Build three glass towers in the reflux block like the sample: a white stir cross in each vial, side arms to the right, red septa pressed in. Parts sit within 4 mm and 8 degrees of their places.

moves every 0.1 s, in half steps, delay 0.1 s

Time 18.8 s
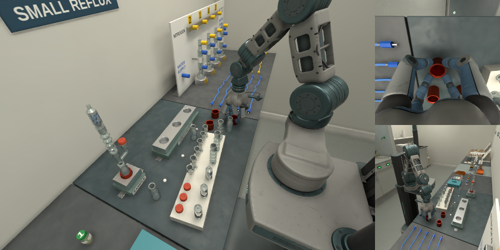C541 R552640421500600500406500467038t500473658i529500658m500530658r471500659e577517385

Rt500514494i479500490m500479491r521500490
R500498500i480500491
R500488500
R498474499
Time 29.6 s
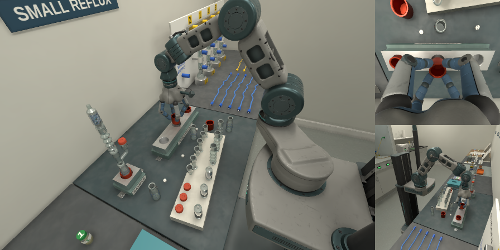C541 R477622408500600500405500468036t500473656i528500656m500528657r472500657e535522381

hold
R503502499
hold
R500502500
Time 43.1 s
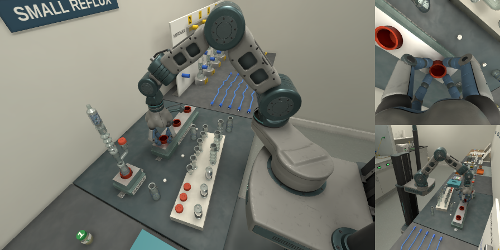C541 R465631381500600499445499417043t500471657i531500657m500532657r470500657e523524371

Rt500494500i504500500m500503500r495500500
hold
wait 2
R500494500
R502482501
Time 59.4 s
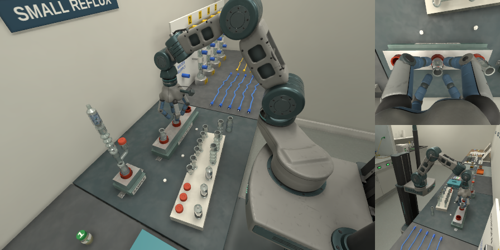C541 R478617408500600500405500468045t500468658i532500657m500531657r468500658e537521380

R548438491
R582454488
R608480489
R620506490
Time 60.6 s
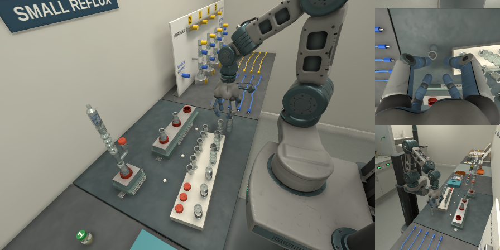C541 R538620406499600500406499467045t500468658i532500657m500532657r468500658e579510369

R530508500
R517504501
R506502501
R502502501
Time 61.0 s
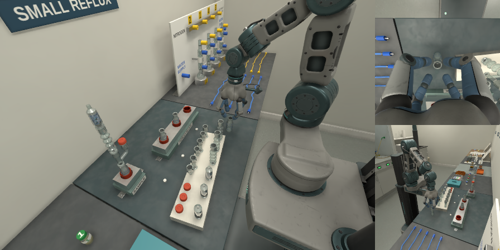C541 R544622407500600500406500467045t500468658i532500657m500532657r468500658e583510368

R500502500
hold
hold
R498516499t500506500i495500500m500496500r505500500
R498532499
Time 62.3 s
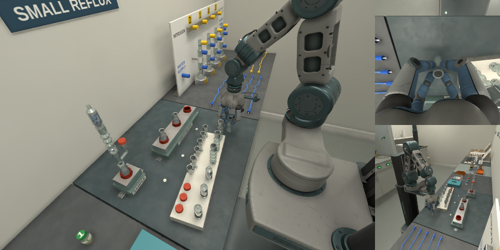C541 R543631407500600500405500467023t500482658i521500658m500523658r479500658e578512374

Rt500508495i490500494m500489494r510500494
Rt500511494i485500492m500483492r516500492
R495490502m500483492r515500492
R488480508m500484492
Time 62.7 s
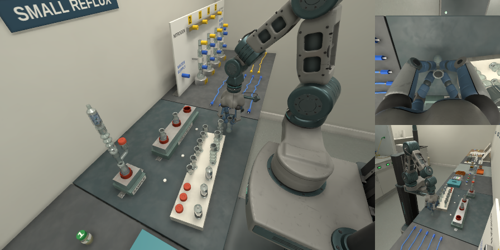C541 R543631406500600500405500467021t500483657i520500657m500522658r480500657e578512373

R465470519
R442464531
R420456543
R405450552
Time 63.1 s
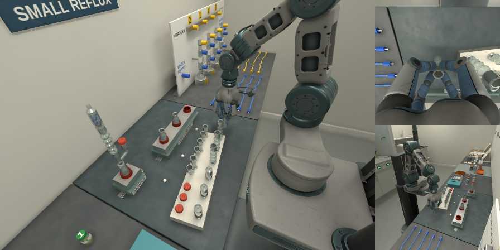C541 R536625410500600500405500467020t500483657i520500657m500522657r480500657e576512374

R399448556
R397452555
R400458552
R404464549
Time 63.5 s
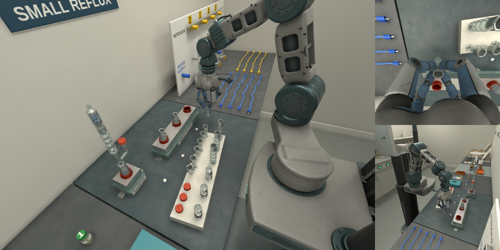C541 R515614422500600500405500467020t500483657i520500657m500522657r480500657e562514381

R414474545
R428484538e448528529
R446494528
R461500520
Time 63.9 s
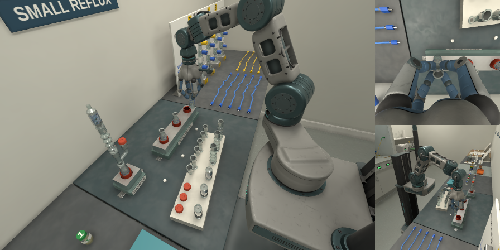C541 R495608432500600499405500467020t500483657i520500657m500522657r480500657e546521389

R475504513
R489506506
R498504504
R500502500
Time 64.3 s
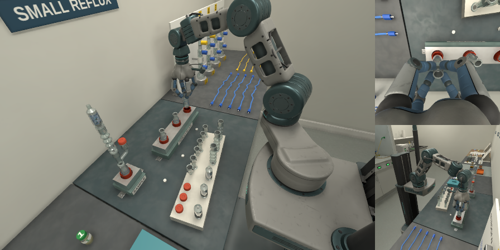C541 R491609435500600500405500467020t500483657i520500657m500522657r480500657e543523390

R498502499
hold
R500502500
hold
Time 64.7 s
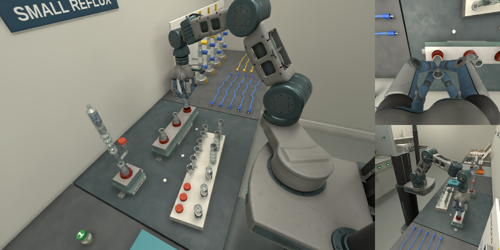C541 R490610435500600500405500467020t500483657i520500657m500522657r480500657e543523390

hold
hold
R503506499
R505514498
R505522498
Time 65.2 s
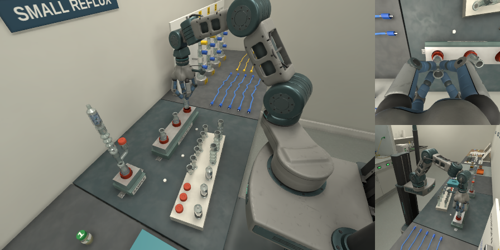C541 R491611435500600500405500467020t500483657i520500657m500522657r480500657e543523390

R503526499
R500532500
R500536500
R500530500
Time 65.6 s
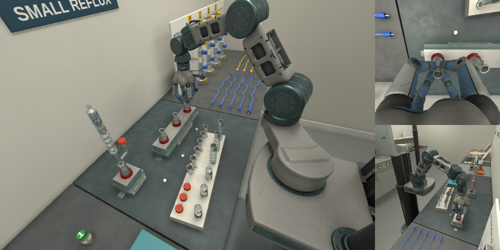C541 R491617434500600500405500467020t500483657i520500657m500522657r480500657e542524391

R500522500
R501512498
hold
R500500500
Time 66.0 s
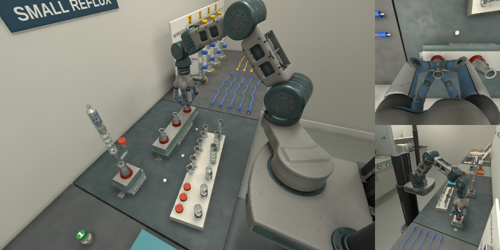C541 R491621434500600500405500467020t500483657i520500657m500522657r480500657e541525392

hold
Rt500507497i489500495m500488494r511500495
R500502500t500502499i496500498m500496498r504500498
Rt500499500i501500500m500501500r499500500
Rt500497500i503500500m500503500r497500500
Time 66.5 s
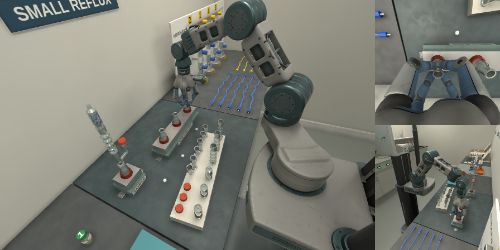C541 R491621434500600500405500467022t500482657i520500657m500523657r480500657e541525392

Rt500495500i505500500m500505500r495500500
R500490500t500490500i509500500m500508500r492500500
R499474497i506500500m500504500r494500500
R501452487t500495500i503500500m500501500r497500500
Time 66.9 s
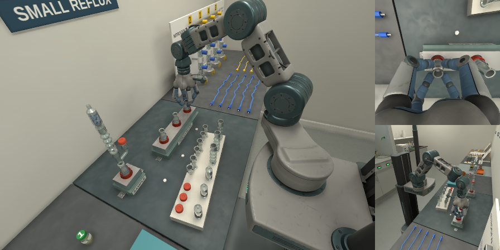C541 R491619434500600500405500467038t500473658i528500657m500530658r472500657e542525392

R503440469t500499500
R501448433
R501470400
R495496384
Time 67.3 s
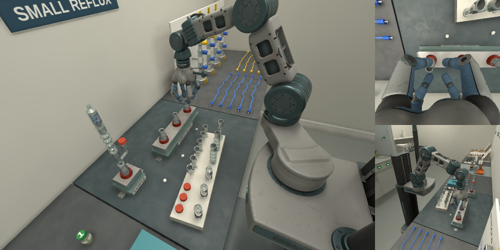C541 R492609424500600500405500467038t500471658i528500657m500529657r472500657e546520386

R488514379
R479526379e500492461
R471530382
R468532385
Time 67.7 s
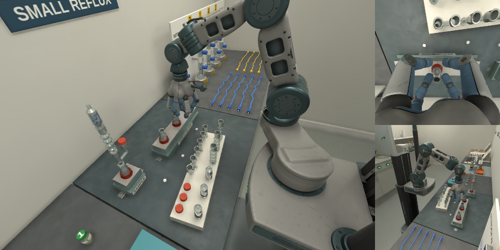C541 R488613398500600501405500467038t500472657i528500657m500529657r472500657e549515375

R461532386
R458532387
R458532387
R456532388
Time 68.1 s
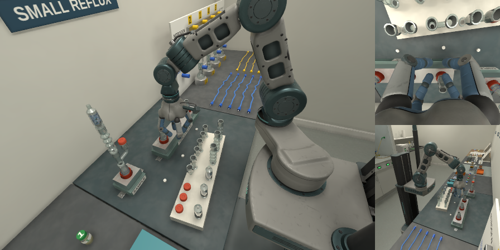C541 R480620374500600500405500468038t500472657i528500657m500529657r472500657e541515367

R455534390
R461538395
R466542404e448524459
R475544423e455524464
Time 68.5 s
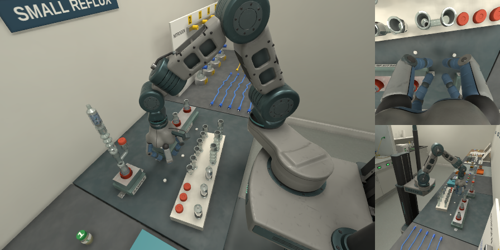C541 R471628350500600500405501468038t500472657i528500657m500529657r472500657e529517358

R484546443e458526471
R489542465
R497534483
R499522493
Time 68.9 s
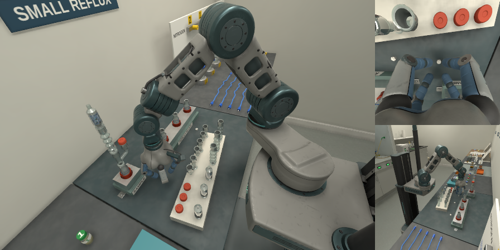C541 R468637339500600500405500468038t500472657i528500657m500529657r472500657e520523352

R499512497
R500506500
R501504503
hold
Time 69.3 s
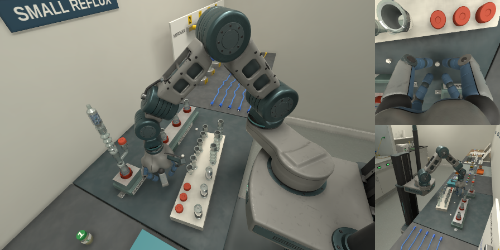C541 R468640338500600500405500467038t500472657i528500657m500529657r472500657e518524351

hold
R500502500
hold
R500500500
hold
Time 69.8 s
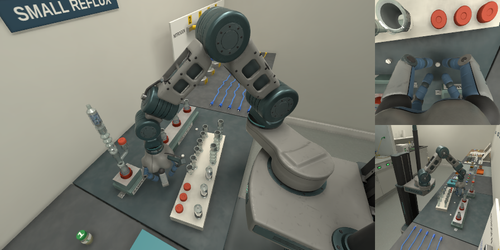C541 R468640339500600500405500467038t500472657i528500657m500529657r472500657e518524351

R500502500t500505500i495500500m500495500r505500500
R500516500
R500530500t500505500m500495500r505500500
R500534500t500505500i495500500m500495500r505500500
R501528498t500505500i495500500m500495500r505500500
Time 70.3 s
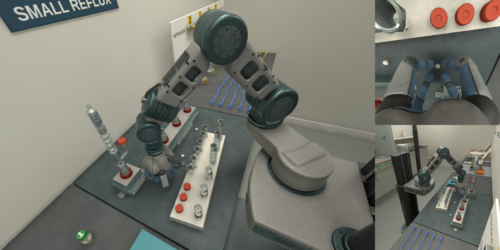C541 R468643339500600500405500467029t500476658i524500657m500524657r476500657e516526350

R500514500t500505500i495500500m500495500r505500500
R500506500t500505500i495500500m500495500r505500500
Rt500505500i495500500m500495500r505500500
Rt500505500i495500500m500495500r505500500
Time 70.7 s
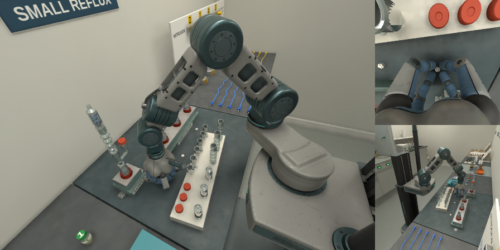C541 R468646339500600500405500467017t500483657i519500657m500519657r482500657e514527350

Rt500505500i495500500m500495500r505500500
Rt500503500i495500500m500495500r505500500
Rt500501499i498500499m500498499r502500499
Rt500504497i494500496m500493496r506500496
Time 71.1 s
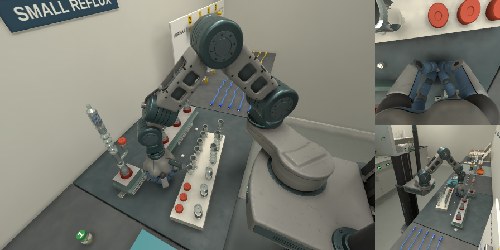C541 R467646338500600500405500467009t500487658i514500658m500515658r486500658e514527350

Rm500494496
Rt500504498
Ri495500498r505500498
R502504501
R503494503
R502482510
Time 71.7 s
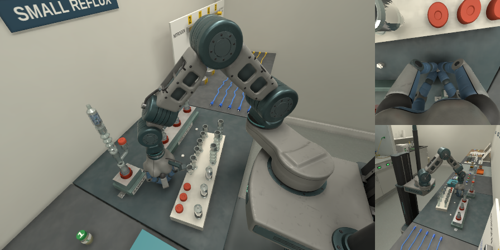C541 R467647338500600500405500467008t500487657i514500657m500514657r487500657e514527350

R502460529
R505442553
R510426570
R517416580
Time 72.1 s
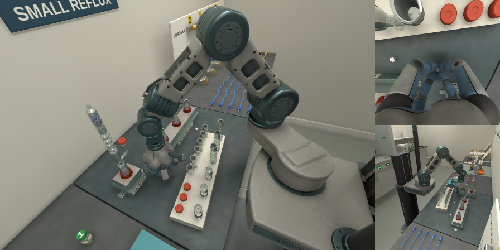C541 R468637347500600500405500467008t500487657i514500657m500514657r487500657e523521356

R515412585
R509414587
R493422589
R480436585
